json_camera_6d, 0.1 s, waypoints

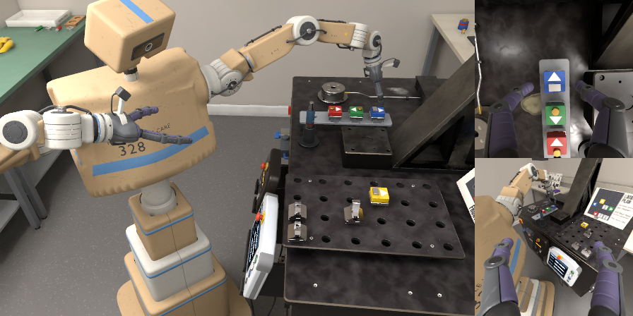R -157 -77 923, 74 -10 66, 61 52 -60, 126, tips 0 -74 146, 0 74 147. L 535 -228 1522, 35 76 55, -12 62 -78, 67, tips 0 42 146, 0 -41 147. Base. Camera 1827, -5 -78 -62
{"right": {"position": [-0.157, -0.077, 0.923], "rotation": [0.282, -0.850, -0.444, 0.609, 0.516, -0.602], "gripper": 0.126, "thumb": [0.000, -0.074, 0.146], "index": [0.000, 0.074, 0.147]}, "left": {"position": [0.535, -0.228, 1.522], "rotation": [0.929, -0.204, -0.309, -0.122, 0.620, -0.775], "gripper": 0.067, "thumb": [0.000, 0.042, 0.146], "index": [0.000, -0.041, 0.147]}, "base": [0.000, 0.000, 0.000]}

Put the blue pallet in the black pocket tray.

{"right": {"position": [-0.156, -0.077, 0.923], "rotation": [0.281, -0.851, -0.444, 0.609, 0.515, -0.603], "gripper": 0.126, "thumb": [0.000, -0.074, 0.146], "index": [0.000, 0.074, 0.147]}, "left": {"position": [0.538, -0.209, 1.536], "rotation": [0.929, -0.204, -0.307, -0.120, 0.619, -0.776], "gripper": 0.067, "thumb": [0.000, 0.042, 0.146], "index": [0.000, -0.042, 0.147]}, "base": [-0.001, 0.000, 0.001]}
